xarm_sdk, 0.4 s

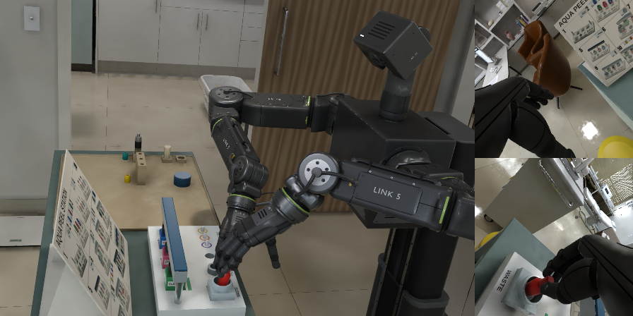R 412 86 118, 21 -1 -98, 19 98 3, 6, tips 13 31 105, 20 49 105, 5 49 106, -8 35 49, -18 34 44. L 453 344 289, 0 0 -100, -100 0 0, 81, tips 13 10 103, 18 -89 104, 3 -90 105, -11 -90 102, -24 -88 86. Base. Camera 709 1143 836, -24 -89 -39, -97 21 11
right.set_servo_cartesian([411.6, 86.0, 118.2, 178.0, 12.1, 168.4])
right.set_gripper_position(59)
right.move_thumb(13.0, 30.6, 104.9)
right.move_index(20.0, 48.7, 105.4)
right.move_middle(5.2, 48.9, 105.6)
right.move_ring(-8.1, 34.7, 49.0)
right.move_little(-18.2, 34.4, 44.3)
left.set_servo_cartesian([453.3, 344.3, 289.3, 179.9, -0.1, -90.0])
left.set_gripper_position(850)
left.move_thumb(12.6, 10.3, 103.3)
left.move_index(17.7, -89.0, 104.3)
left.move_middle(3.3, -89.5, 105.3)
left.move_ring(-10.6, -90.1, 102.1)
left.move_little(-23.7, -87.9, 85.7)
base.move(0.0, 0.0, 0.0)

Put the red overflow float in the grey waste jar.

right.set_servo_cartesian([424.6, 87.8, 123.2, 179.6, 1.8, 168.7])
right.set_gripper_position(0)
right.move_thumb(13.7, 39.3, 102.7)
right.move_index(19.0, 44.7, 103.9)
right.move_middle(5.0, 44.9, 103.9)
right.move_ring(-8.2, 34.8, 48.9)
right.move_little(-18.0, 34.4, 44.3)
left.set_servo_cartesian([453.2, 344.2, 289.4, 179.9, -0.1, -90.0])
base.move(0.1, 0.0, 0.0)
